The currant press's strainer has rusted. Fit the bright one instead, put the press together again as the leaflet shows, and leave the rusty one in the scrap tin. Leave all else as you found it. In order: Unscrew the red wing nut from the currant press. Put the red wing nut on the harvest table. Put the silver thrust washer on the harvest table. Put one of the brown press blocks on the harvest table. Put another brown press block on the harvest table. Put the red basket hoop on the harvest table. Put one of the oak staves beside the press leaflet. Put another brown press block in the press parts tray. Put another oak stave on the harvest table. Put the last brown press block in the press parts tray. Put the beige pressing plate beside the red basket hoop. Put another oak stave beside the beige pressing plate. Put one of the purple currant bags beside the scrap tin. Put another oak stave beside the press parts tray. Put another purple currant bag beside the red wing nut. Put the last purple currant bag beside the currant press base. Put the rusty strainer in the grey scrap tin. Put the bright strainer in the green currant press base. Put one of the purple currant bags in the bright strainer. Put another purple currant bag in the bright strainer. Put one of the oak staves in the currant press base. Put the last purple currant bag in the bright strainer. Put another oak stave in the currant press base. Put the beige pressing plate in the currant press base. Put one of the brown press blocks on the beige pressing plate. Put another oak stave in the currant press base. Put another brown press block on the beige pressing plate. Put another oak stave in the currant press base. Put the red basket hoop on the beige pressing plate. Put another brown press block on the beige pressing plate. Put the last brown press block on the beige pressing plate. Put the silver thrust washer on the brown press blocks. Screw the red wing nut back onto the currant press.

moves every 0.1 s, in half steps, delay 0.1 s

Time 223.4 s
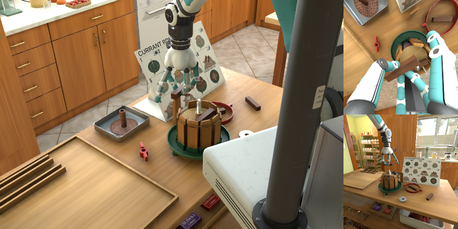C535 R505653511499600500581501442018t500483647i589471645m510514646r491514646l409471644e545527442

R526552509500506498500
R508564502
R502556498
R502536496
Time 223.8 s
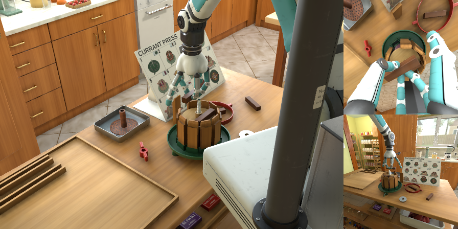C535 R510664513500600499579499438018t500483647i589471645m510514646r491514646l411471645e543531448

R504514498m500491496r500490496
hold
hold
R502498498
